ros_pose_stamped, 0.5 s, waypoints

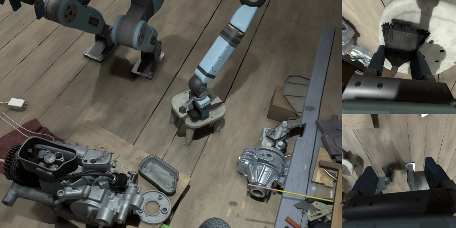R 479 -99 619, 0 0 -100, 0 -100 0, 94. L 290 574 209, -12 17 -98, -58 -81 -7, 52. Camera 1377 787 1451, -62 -20 -76, -39 92 7
right_pose: {position: {x: 0.4786, y: -0.0989, z: 0.6185}, orientation: {x: 1.000, y: 0.000, z: 0.000, w: 0.000}}
right_gripper: {position: 0.0940}
left_pose: {position: {x: 0.2904, y: 0.5735, z: 0.2092}, orientation: {x: -0.947, y: 0.303, z: 0.086, w: 0.064}}
left_gripper: {position: 0.0518}

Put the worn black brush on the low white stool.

right_pose: {position: {x: 0.4786, y: -0.0990, z: 0.6185}, orientation: {x: 1.000, y: 0.000, z: 0.000, w: 0.000}}
left_pose: {position: {x: 0.2915, y: 0.5724, z: 0.2007}, orientation: {x: -0.947, y: 0.304, z: 0.086, w: 0.065}}
left_gripper: {position: 0.0421}
